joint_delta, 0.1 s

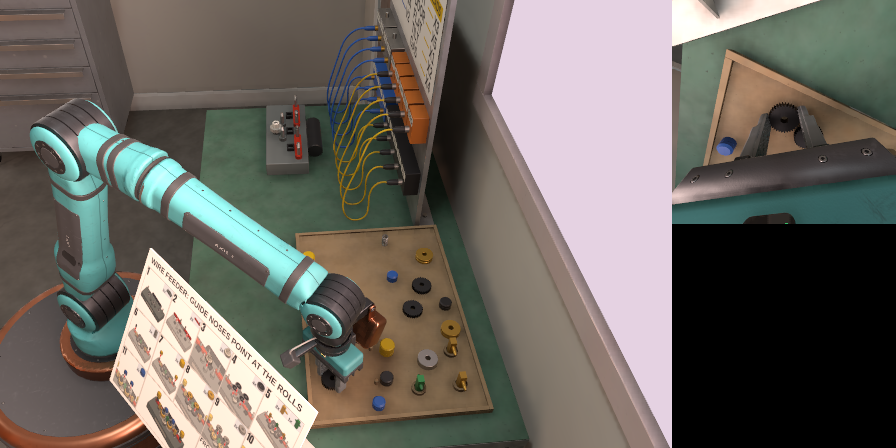R joints 56 12 95 0 72 -74, 454 -589 25, 0 0 -100, -31 95 0, 39. Base. Camera 192 -1101 1018, 32 63 -71, 90 -44 2

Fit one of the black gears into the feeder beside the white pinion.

R499496491500513501490 B500500500
